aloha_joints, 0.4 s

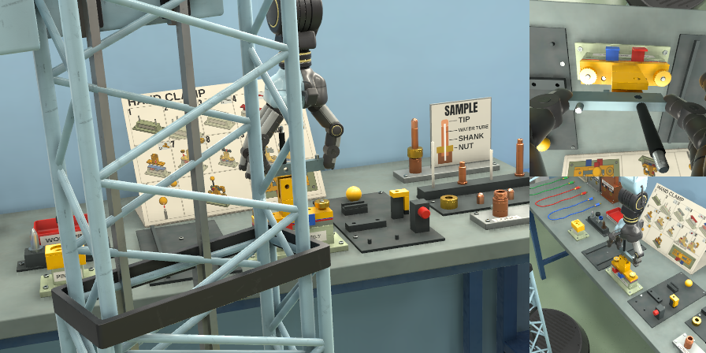R joints 72 57 5 123 -55 3 -81, 253 -438 173, 1 4 -100, 39 92 4, 98, tips 0 -61 176, 30 95 176, 0 60 178, -30 94 176. Torso joints 899. Camera -952 478 585, 79 -55 -28, -59 -81 -7
[1.253, 0.992, 0.087, 2.149, -0.954, 0.055, -1.419, 0.64, 0.000, -0.061, 0.176, 0.030, 0.095, 0.176, 0.000, 0.060, 0.178, -0.030, 0.094, 0.176, 0.899]

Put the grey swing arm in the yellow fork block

[1.247, 1.012, 0.074, 2.141, -0.957, 0.033, -1.418, 0.54, 0.000, -0.027, 0.172, 0.030, 0.094, 0.176, 0.000, 0.011, 0.169, -0.030, 0.095, 0.176, 0.899]
